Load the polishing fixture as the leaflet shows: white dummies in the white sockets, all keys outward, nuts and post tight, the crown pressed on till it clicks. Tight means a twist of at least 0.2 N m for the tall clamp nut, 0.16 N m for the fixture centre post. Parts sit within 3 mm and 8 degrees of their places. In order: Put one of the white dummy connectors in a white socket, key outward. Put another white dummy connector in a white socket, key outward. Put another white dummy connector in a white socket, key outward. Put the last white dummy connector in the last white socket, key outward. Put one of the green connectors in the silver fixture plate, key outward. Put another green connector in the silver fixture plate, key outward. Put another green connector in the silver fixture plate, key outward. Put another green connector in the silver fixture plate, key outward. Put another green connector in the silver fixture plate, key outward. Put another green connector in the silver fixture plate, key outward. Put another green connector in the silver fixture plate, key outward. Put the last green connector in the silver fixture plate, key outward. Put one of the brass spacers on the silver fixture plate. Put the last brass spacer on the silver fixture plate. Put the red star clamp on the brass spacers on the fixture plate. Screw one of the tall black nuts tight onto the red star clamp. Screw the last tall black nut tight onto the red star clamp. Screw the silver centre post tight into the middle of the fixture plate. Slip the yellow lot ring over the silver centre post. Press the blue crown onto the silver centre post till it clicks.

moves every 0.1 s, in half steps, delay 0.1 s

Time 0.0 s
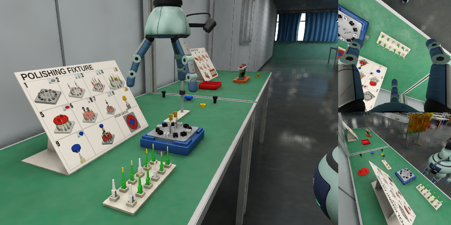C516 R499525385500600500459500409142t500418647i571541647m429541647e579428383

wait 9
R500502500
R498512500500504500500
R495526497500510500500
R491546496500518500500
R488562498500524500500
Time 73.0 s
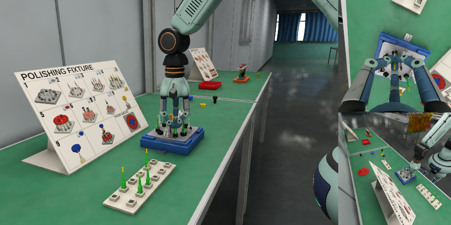C516 R505568435502600500418501557002t500491646i508505646m492505647e557445405

hold
hold
hold
Rt500502499i498499499m503498498
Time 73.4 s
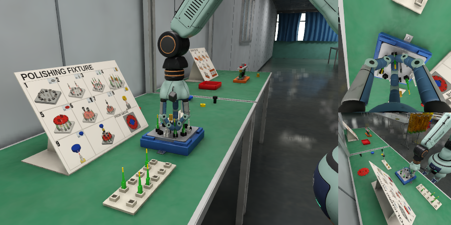C516 R504570435501600500418501557002t500491646i508505646m492505647e557445405

Rt500499500i500499500m501500500
Rt500498500i502501500m498501500
R500498500t500496500i504502500m496502500
R502484500t500493500i506504500m494504500
R500466498500502500500i505503500m495503500
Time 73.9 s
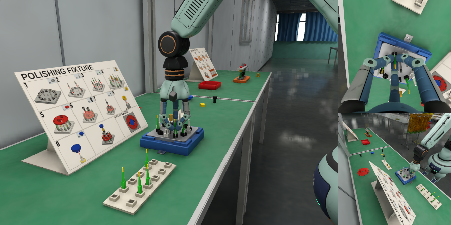C516 R504569435502600500418501557008t500488647i511506646m490506647e557444405

R495450483500506500500i503502500
R487446463500512500500t500499500
R478470435500522500500
R471500411500532500500
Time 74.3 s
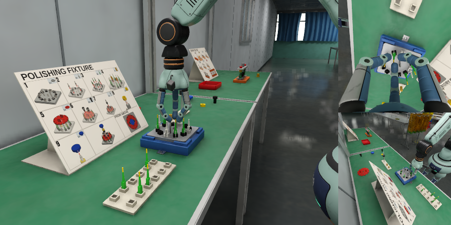C516 R503559429501600500422501563018t500483647i514508646m486508647e561440399

R467516398500536500500
R468520396500534500500
R470520396500534502500
R467520398500534502500
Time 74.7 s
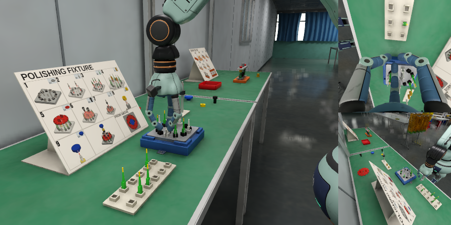C516 R496562407501600501441500581018t500483647i515508646m485509647e557441391

R467520400500534502500
R468522402498534502500
R475530411498532502500
R480538427500526502500
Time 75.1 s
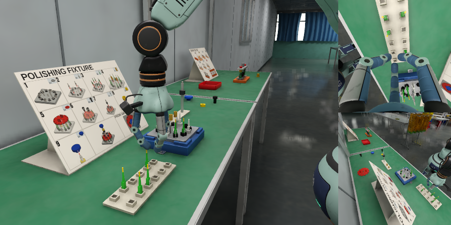C516 R489567385501600501464500593018t500483647i515508646m485509647e550445383

R487542455500516502500
R495538483
R498524498
hold
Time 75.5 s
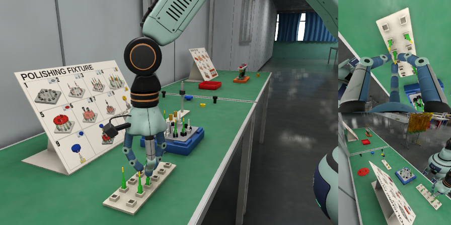C516 R486575377500600501473499596018t500483647i515508646m485509647e545449380

hold
hold
hold
R502506502
R503512505t500504500i496498500m504498500
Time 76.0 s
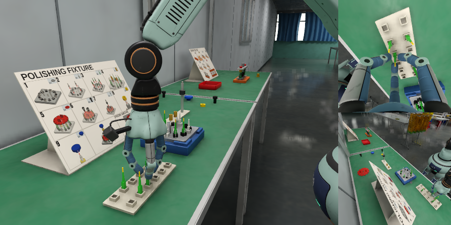C516 R486576377500600500473500596018t500483647i515508646m485509647e545449381

R502514502t500504498i496498498m505497497
R502510500t500503500i497498500m503498500
R500504500t500502499i497498498m504498498
Rt500500501i500500501m500500501
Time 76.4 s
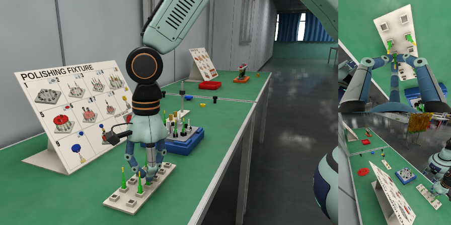C516 R487578377500600500473500596008t500487646i511506645m490506646e544450381

Rt500502499i497498499m503498498
Rt500503501i498499501m502498501
Rt500504501i497498501m503498501
Rt500503501i497499501
Rt500503500i496498500
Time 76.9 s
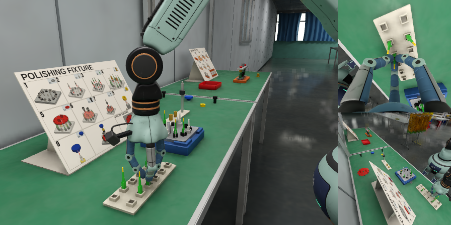C516 R487578377500600500473500596004t500490647i509505647m492505647e544450381

Rt500503498i496498497m504498497
Rt500503498i496497497m505497497
hold
Ri497498498
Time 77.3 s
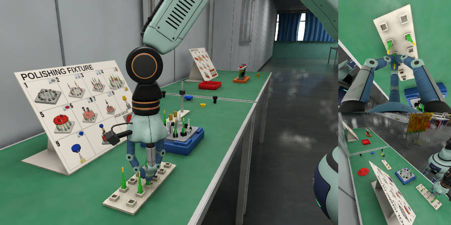C516 R487578377500600500473500596002t500491647i508505646m492504647e544450381

R500498500m504498498
R502482502
R503466507500498500500
R512456533500488500500
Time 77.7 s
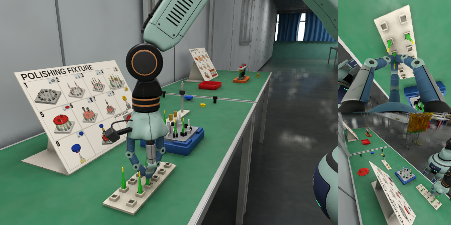C516 R487575378500600500472500596002t500491647i508505646m492504646e546448381

R522454562500478500500
R531460582500470498500
R535468591500464498500
R534472594500462500500
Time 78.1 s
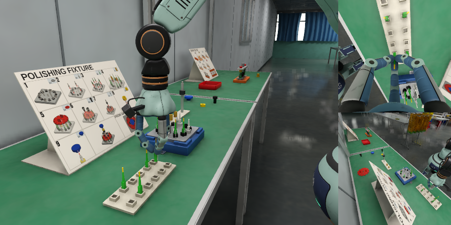C516 R493566395500600500452500588002t500491647i508505646m492504646e555442388

R534474596500464500500
R531470600500464498500
R531470600502462498500
R533470600502462500500
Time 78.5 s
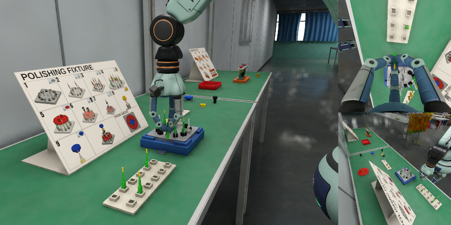C516 R500559416499600500430500571002t500491647i508505646m492504646e561438395

R536470597502462498500
R537470599502462498500
R537472599500462498500
R535474599500462498500
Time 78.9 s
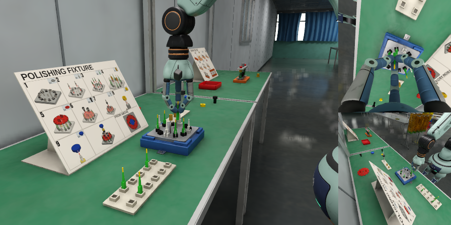C516 R508553438500600500412500548002t500491647i508505646m492504646e567437402

R534480596502464500500
R528500583502470500500
R522522564502476498500
R511544535
